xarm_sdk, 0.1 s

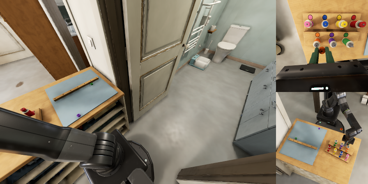R 520 378 171, 0 0 -100, -5 -100 0, 19. Base. Head -45 48. Camera -113 -54 576, 47 -47 -74, -71 -71 0
arm.set_servo_cartesian([519.7, 377.5, 171.2, 179.7, 0.0, -2.7])
arm.set_gripper_position(150)
base.move(0.0, 0.0, 0.0)
head.move(-45.1, 48.1)

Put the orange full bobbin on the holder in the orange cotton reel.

arm.set_servo_cartesian([522.9, 396.3, 162.1, 180.0, 0.0, -2.7])
arm.set_gripper_position(4)
base.move(0.0, -0.1, 0.0)
